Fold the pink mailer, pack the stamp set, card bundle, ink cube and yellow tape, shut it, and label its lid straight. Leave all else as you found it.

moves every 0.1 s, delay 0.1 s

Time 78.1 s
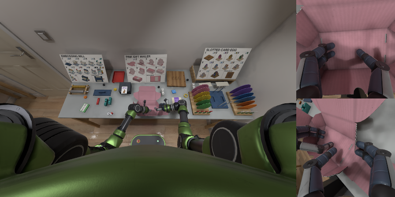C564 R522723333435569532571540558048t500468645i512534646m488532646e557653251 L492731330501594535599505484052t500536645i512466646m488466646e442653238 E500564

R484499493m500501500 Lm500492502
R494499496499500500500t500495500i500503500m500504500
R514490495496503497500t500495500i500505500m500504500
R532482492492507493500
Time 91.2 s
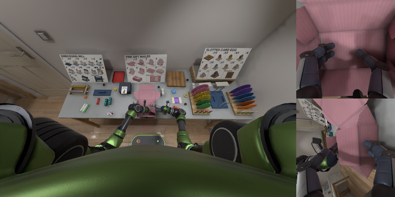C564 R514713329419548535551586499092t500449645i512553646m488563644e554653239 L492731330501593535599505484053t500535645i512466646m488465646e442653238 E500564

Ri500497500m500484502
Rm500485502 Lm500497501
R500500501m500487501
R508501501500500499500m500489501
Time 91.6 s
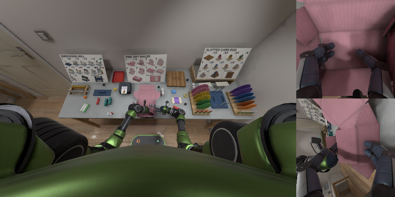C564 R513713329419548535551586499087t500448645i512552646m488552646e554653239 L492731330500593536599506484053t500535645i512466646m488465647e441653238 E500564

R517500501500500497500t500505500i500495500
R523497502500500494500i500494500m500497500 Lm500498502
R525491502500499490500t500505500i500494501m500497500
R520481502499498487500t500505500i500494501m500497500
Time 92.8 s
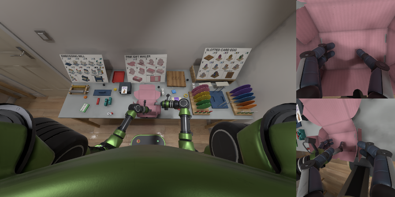C564 R524700329460588528591542499060t500463645i512537647m488543647e554651228 L492731331501593536599506484053t500536646i512466646m488465647e442653238 E500564

Rm500495500
Ri500499500m500499500
Rt500504500i500497500m500497500
R501500501501498498500t500493500i500507500m500504500
R503499501502493494500
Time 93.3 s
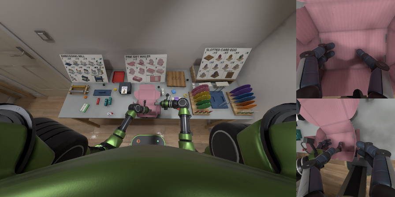C564 R524699329463589528592538499052t500466645i512534647m488537647e554651228 L492731330501593536599505484053t500536646i512466646m488465647e442653238 E500564

R506498500504486489500t500491500i500508500m500505500
R509497500507479482500t500490500i500510500m500509500
R513496500510472477500t500493500i500507500m500506500 Lt500502500
R515496501513468474500t500488500i500512500m500513500
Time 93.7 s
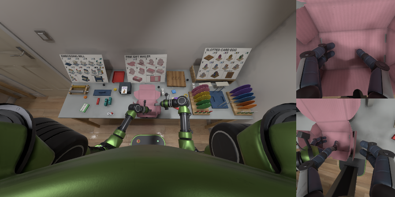C564 R526699329471592528595525516074t500454646i512545647m488545647e554652230 L492731330501593536599505484053t500536646i512466646m488465647e442653238 E500564

R517496500514467475500t500494500i500506500m500506500
R518498499514469478500t500488500i500512500m500512500
R520502498516470484500t500494500i500506500m500506500 Lt500502501
R523509497518471491500t500488500i500512500m500512500
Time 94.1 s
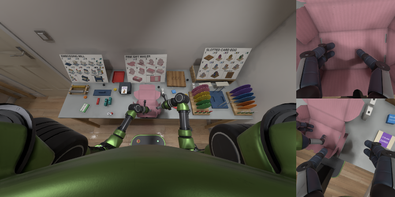C564 R532697329485592535586494551096t500443646i512556647m488556647e555652232 L492731330500593536599506484053t500536645i512466646m488465646e442653238 E500564

R527518496520471498500t500493499i500507499m500507499 Lm500499501
R530526496522471504500t500490499i500511499m500511499
R528531496522471508500t500493500
R521534497520471511500t500491500i500509500m500509500
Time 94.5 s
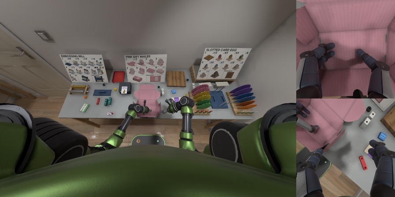C564 R541703328473583549565478573119t500432645i512568647m488568647e553652229 L492731330501593536599505484053t500536645i512466646m488465646e442653238 E500564

R512538499515470515500i500505500m500505500
R502543504508469519500 Lt500502501
R496545508502469522500
R491542510497472521500
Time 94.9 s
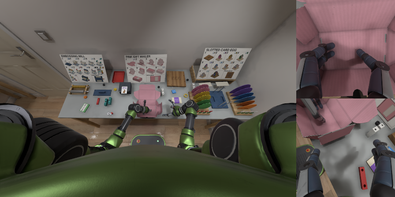C564 R544716328442567547542475587126t500424645i512574646m488574646e552653237 L492731331501593536599505484053t500536646i512466646m488465646e442653238 E500564

R491532508496478517500
R493518504496487510500 Lm500500501
R496508501
hold
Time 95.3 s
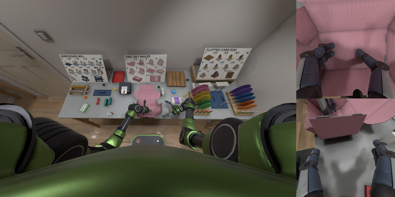C564 R541725330422555529524484596126t500424645i512574646m488574646e560652258 L492731330501594535599505484053t500535646i512466646m488465646e441653237 E500564

hold
hold
R500500500500500500500
Rt500497498i500504498m500504498
Rt500488493i500513493m500513493 Lm500501501
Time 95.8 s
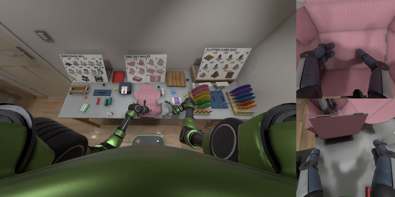C564 R541726330422556528523484596126t500424645i512574646m488574646e561652260 L492731330501593535599505484053t500535646i512466646m488465646e442653238 E500564

Rt500479487i500522487m500522487
Rt500477485i500523485m500523485 Lt500502500
Rt500484488i500516488m500516488
hold
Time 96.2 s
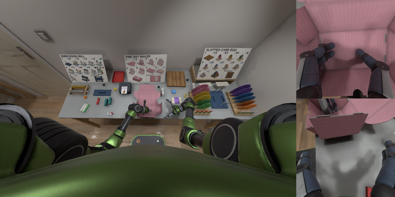C564 R541726330422555528523484596126t500402631i512597633m488597633e561652260 L492731330501593535599505484053t500536645i512466646m488465646e442653238 E500564

Lm500501502
hold
R498501501 Lt500501501
R491506503498498501500
R482512505496495503500
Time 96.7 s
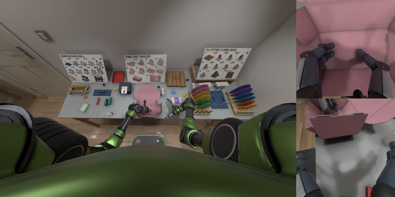C564 R541726330422555528523484596126t500397627i512600630m488601629e561652260 L492731330500593535599506484053t500536645i512466646m488465647e442653238 E500564

R471516507493492505500
R463517507492490506500 Lm500501501
R461513505492492506500
R463507502494494505500
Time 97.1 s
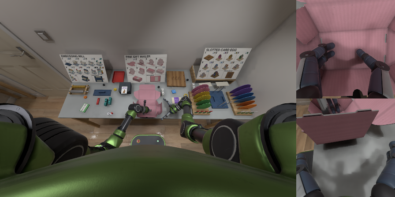C564 R533730331417553519517491598126t500397627i512600630m488601630e563649271 L492731330500593536599506484053t500536645i512466646m488465647e442653238 E500564

R466503500495496503500
R468500499496497503500 Lt500501501
R474499499
R480499500498499502500
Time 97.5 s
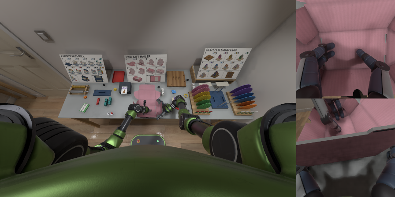C564 R521732331414550511511498599126t500397627i512600630m488601630e561646280 L492731330500594535599506484053t500536646i512466646m488465647e442653238 E500564

R489499500499499501500
R494499501
hold
hold
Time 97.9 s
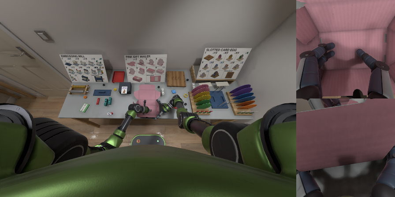C564 R516732331413549509510500600126t500397627i512600630m488601630e560645282 L492731330501594535599506484053t500536646i512466646m488465647e442653238 E500564

Lm500502500
hold
R500500500i500499500m500499500
R501499500t500507506i500494504m500494504 Lt500501500
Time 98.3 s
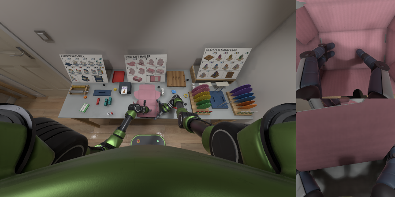C564 R516732331413549508510500600126t500397626i512600630m488601630e559645282 L492731330501594535599505484053t500536646i512466646m488465646e442653238 E500564

R501499499t500516511i500488508m500488508
R501498498501500500500t500522514i500483510m500484510
R501498498t500519511i500486509m500486509
R501498498502500500500t500527511i500476510m500476510
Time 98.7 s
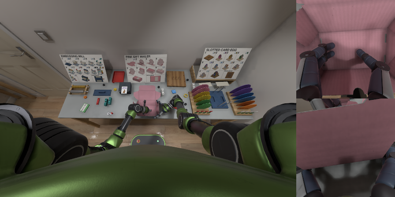C564 R517731331413549509510500600126t500413638i512587639m488587639e559646281 L492731330501594535599505484053t500536645i512466646m488465646e442653238 E500564

R501499498t500523508i500478508m500478508 Lm500503501
R501499498502500500500t500526509i500474510m500474509
R501499499t500521504i500479504m500480504 Lt500500501
R501499498502500500500t500510502i500487502m500492501 Lm500503502
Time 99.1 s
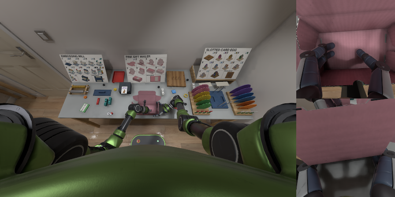C564 R517731330413548510510498599112t500435647i512568647m488561649e559647278 L492731330501593536599505484053t500536645i512466646m488465646e442653238 E500564

R501499498t500515502i500482502m500489501
R502499498503500500500t500517502i500486502m500487501
R503500497t500523502i500481502m500481501
Rt500524502m500479501
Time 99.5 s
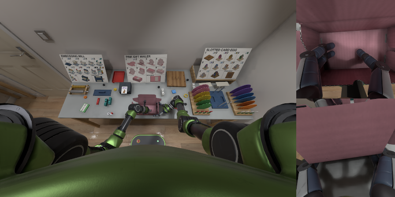C564 R518730330413548510510497599106t500437647i512561647m488559649e560648276 L492731330501594535599506484053t500536646i512466646m488466647e442653237 E500564

Lt500499500m500502501
Rm500479502 Lt500498500
hold
Lm500501501
Rt500523502m500477501
Lt500497500m500501501
hold
R502499498502499499500
Rt500522502i500486502 Lm500500501
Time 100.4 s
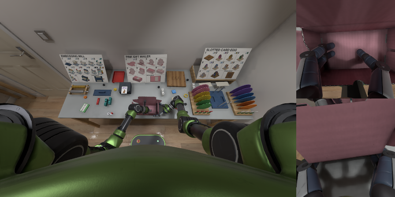C564 R518730330413548511511497599104t500437646i512558647m488557649e560648276 L492731330501594535598506483053t500536645i512466646m488466647e442653238 E500564

hold
Lt500497501
hold
R502500498501499500500
R502501498500499500500 L498508498t500497500
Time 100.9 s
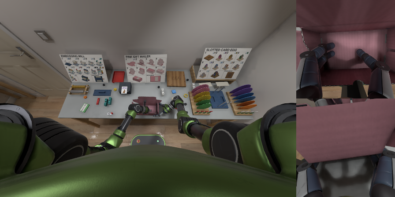C564 R518730329413549511511497599103t500437646i512558647m488557649e559648275 L492731330501594535598505483053t500536646i512466646m488466647e442653237 E500564

L498499497500500502500
L498485495
L497465493500501503500
Rt500522503i500488503m500478502 L497444494t500499500
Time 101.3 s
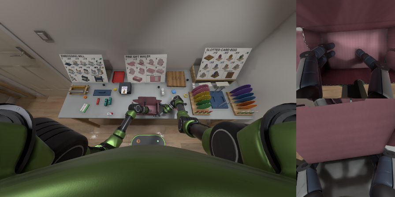C564 R518730329413548510510497599103t500437646i512558647m488557649e560648275 L492730329500594535598506483051t500534646i512466646m488466647e441653236 E500564

L492436493t500502500m500500499
Rt500521503i500489502m500479502 L483437492
L462447494
L441459495m500499500
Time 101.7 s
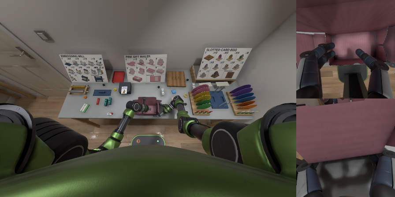C564 R518730329413548510510497599104t500437646i512558647m488557649e559648275 L490711327499594535598508482051t500535646i512466646m488466647e439652231 E500564

Rt500523503i500488502m500478502 L431474498499499498500
L433487498499498494500t500498500i500502500m500502500
L440497501499496485500t500496499m500503499
L447504503499494476500t500498500m500502500
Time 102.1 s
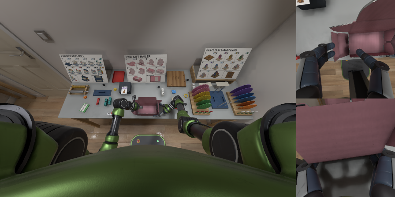C564 R518730329413549510510497599104t500437646i512558647m488557650e560648275 L470701326501594535598505483052t500535646i512466646m488466647e443651224 E500564

L451509505499492466500
L455512506499490459500
L462515505499490457500
L471518505499491458500t500503500i500498500m500498500
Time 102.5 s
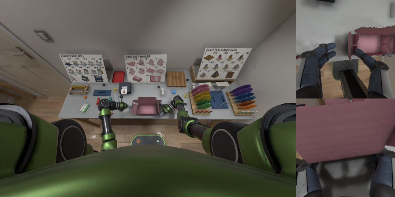C564 R518730329413549510510497599104t500437646i512558647m488557650e559648275 L455703327530589534595472490048t500533646i512467646m488468647e450652229 E500564

L484526503498494462500
L496534501498497466500t500502500m500498500
L505538500498499472500
L509536500498501477500
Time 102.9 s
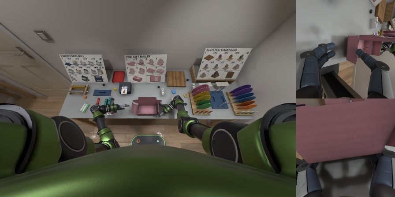C564 R518730329413549510510497599104t500437646i512558647m488557650e560648275 L449710329564568536574432498052t500535646i512466646m488466647e446653243 E500564

L508525500499501486500
hold
L503504498500500498500
hold
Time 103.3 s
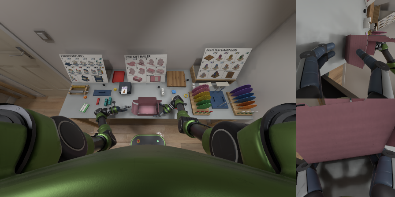C564 R518730329413549510510497599104t500437646i512558647m488557650e560648275 L451719329577554535558418498052t500535646i512466646m488466647e439652253 E500564

L501500499
hold
hold
Rt500520503i500490502m500480501 L508499496500499500500
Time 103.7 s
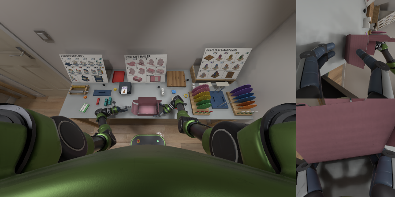C564 R518730329413549510510497599104t500437646i512558647m488557650e560648275 L452720329577554535558418499052t500535646i512466646m488466647e438652254 E500564

Rt500516503i500493502m500485501 L516499493500498500500
Rt500513503i500495502m500488501 L525497493
Rt500512502i500496501m500490501 L528496495
Rt500511502i500496501m500492501 L529494498
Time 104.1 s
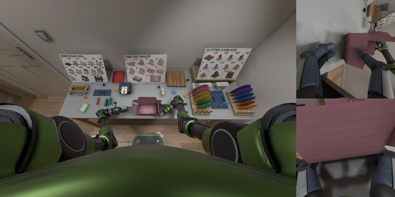C564 R518730329413549510510497599105t500436646i512559647m488557649e560648275 L456720328576554536558418500052t500535646i512466646m488466647e441653250 E500564

Rt500510502i500496501m500493501 L529494498
Rt500509502i500496501m500493501 L530496499
Rt500508502i500497501m500494501 L531498499
L531501499
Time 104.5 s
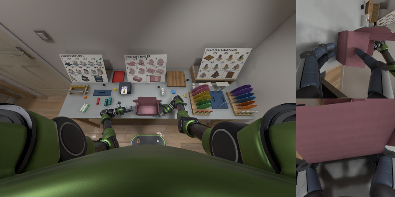C564 R518731329413549510510497599106t500436646i512561647m488558649e560648275 L465718328576554536558419500052t500535646i512466646m488466647e445653245 E500564

L529503499500499501500t500496500i500504500m500504500
Rt500507502m500494501 L524503499501498508500t500495500i500505500m500505500
L518502499502497515500
L510500499503498514500t500496500
